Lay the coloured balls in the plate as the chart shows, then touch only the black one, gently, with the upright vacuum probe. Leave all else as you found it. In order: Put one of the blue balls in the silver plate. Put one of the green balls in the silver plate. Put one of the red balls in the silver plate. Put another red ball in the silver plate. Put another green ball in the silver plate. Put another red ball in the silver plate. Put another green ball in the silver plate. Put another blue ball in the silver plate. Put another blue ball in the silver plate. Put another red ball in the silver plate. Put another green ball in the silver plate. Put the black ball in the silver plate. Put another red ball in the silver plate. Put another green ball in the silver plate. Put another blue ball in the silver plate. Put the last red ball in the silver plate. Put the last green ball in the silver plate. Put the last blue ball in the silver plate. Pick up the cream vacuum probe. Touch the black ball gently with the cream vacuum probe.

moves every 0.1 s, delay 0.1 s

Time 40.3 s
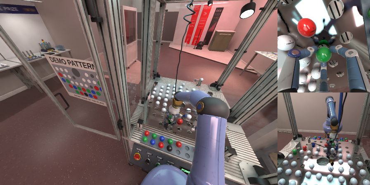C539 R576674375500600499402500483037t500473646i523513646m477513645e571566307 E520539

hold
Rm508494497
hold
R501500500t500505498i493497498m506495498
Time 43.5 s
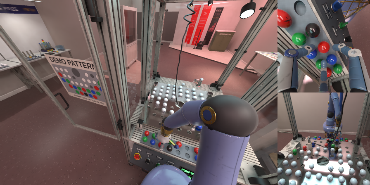C539 R545678323500600500402500483055t500465647i531517647m470518647e554544284 E520539

hold
hold
hold
R501508501t500504500i497499500m503498500
R501515501t500506500i495498500m505497500
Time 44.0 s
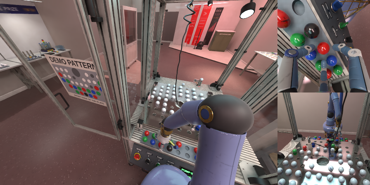C539 R545679323500600500402500483055t500465647i531517647m470518647e553544285 E520539

R501517501t500506500i495497500
R501514500t500505500i495497500m505497500
R500509500t500503499i497498499m503498499
R500504500t500506498i493496497m507496497
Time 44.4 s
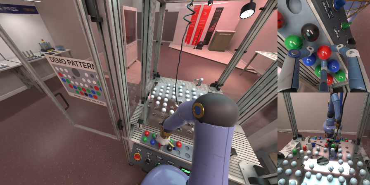C539 R545686323500600500402500483043t500471647i526515647m475515647e553548291 E520539

R500501500t500508497i491495496m509495496
Rt500506498i492496497m506496497
Rt500507498i492495498m507496498
Ri491494497m508495498
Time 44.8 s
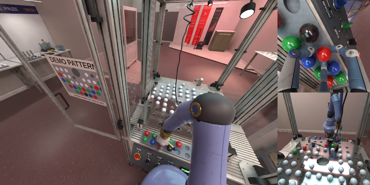C539 R545687323500600500402500483038t500473646i524514646m478513645e553549292 E520539

R500498500t500508497i490494496m509495497
R500495500
R500484500t500505498i494496498m505497498
R500472501
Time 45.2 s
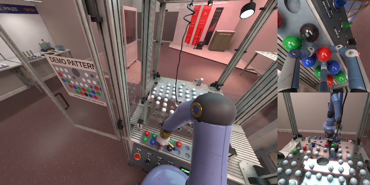C539 R545686323500600500402500483037t500473646i524514646m478513646e553548291 E520539

R499462507501497499500t500506498i493495497m506496497
R498457516502494498500t500507498i492494497m508496497
R496463528502490497500t500508497i491494496m509495496
R495473539503488496500
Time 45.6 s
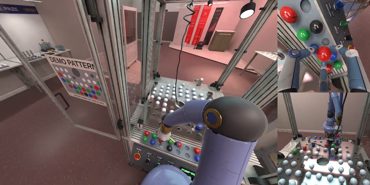C539 R545671326502600502402502479038t500473646i524514646m478513646e554541279 E520539

R495484548503487496500
R494493551504486495500
R494498552505485495500i491494497
R493500552505485495500
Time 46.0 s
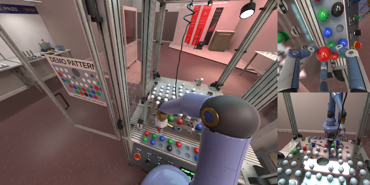C539 R543663345507600507409509461037t500473646i524514646m478513645e553544284 E520539

R494500552505484494500
R494500552506484494500
R494500552506484495500
R494500551506483494500
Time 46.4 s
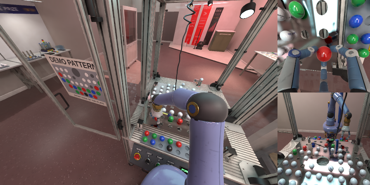C539 R540663368512598515421519442037t500474646i524514646m478513645e552552296 E520539

R494500551506483494500
R494500551506484494500
R494500552506484495500
R494501552506485495500
